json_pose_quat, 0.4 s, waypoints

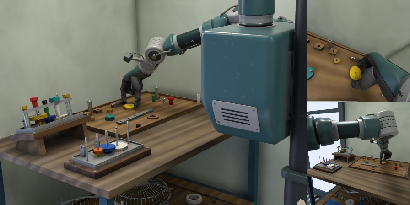R 714 -320 35, 5 13 -99, 97 -23 2, 37, tips 15 11 124, 15 83 125, 6 43 74, -10 40 66, -21 39 60. Camera -471 956 518, 62 -74 -27, -77 -64 -3
{"arm": {"position": [0.714, -0.320, 0.035], "rotation": [0.035, -0.783, -0.617, -0.062], "gripper": 0.037, "thumb": [0.015, 0.011, 0.124], "index": [0.015, 0.083, 0.125], "middle": [0.006, 0.043, 0.074], "ring": [-0.010, 0.040, 0.066], "little": [-0.021, 0.039, 0.060]}}

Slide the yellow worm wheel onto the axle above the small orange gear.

{"arm": {"position": [0.714, -0.321, 0.023], "rotation": [0.030, -0.789, -0.611, -0.061], "gripper": 0.038, "thumb": [0.015, 0.010, 0.124], "ring": [-0.011, 0.040, 0.066]}}
